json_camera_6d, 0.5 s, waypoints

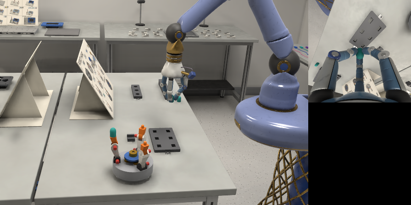R 68 -20 1406, -4 92 40, -96 7 -27, 14, tips 0 -14 146, 13 8 146, -13 7 146. Base. Camera 1526, 4 -92 -39
{"arm": {"position": [0.068, -0.020, 1.406], "rotation": [0.277, 0.393, -0.877, -0.960, 0.073, -0.271], "gripper": 0.014, "thumb": [0.000, -0.014, 0.146], "index": [0.013, 0.008, 0.146], "middle": [-0.013, 0.007, 0.146]}, "base": [0.000, 0.000, 0.000]}

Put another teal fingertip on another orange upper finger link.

{"arm": {"position": [0.014, 0.020, 1.220], "rotation": [0.327, 0.380, -0.865, -0.944, 0.086, -0.319], "gripper": 0.000, "thumb": [0.000, 0.000, 0.138], "index": [-0.005, -0.003, 0.134], "middle": [0.006, -0.002, 0.134]}, "base": [0.000, 0.000, 0.000]}
